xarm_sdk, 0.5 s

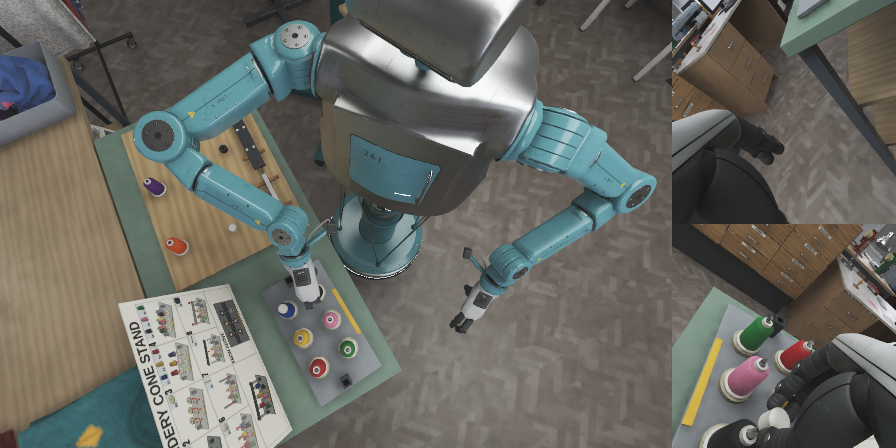R 430 -65 133, 0 0 -100, 83 55 0, 15, tips 15 31 124, 22 60 124, 4 61 125. L 294 325 -14, 0 0 -100, -100 0 0, 96, tips 15 12 123, 21 -106 124, 4 -106 125. Base. Camera 477 44 928, -27 -15 -95, -41 91 -3
right.set_servo_cartesian([430.4, -65.1, 133.3, -179.7, -0.1, 123.5])
right.set_gripper_position(131)
right.move_thumb(15.1, 30.5, 124.2)
right.move_index(21.8, 60.0, 124.4)
right.move_middle(4.1, 60.7, 125.0)
left.set_servo_cartesian([294.5, 324.5, -14.3, -180.0, 0.0, -90.0])
left.set_gripper_position(850)
left.move_thumb(15.2, 11.9, 123.1)
left.move_index(21.2, -105.6, 124.3)
left.move_middle(4.1, -106.2, 125.3)
base.move(0.0, 0.0, 0.0)

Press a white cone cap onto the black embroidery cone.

right.set_servo_cartesian([431.0, -64.8, 110.5, -179.8, -0.1, 123.6])
right.set_gripper_position(5)
right.move_thumb(16.0, 43.8, 120.1)
right.move_index(21.1, 53.1, 121.8)
right.move_middle(4.5, 54.2, 122.3)
base.move(0.0, 0.2, 0.0)
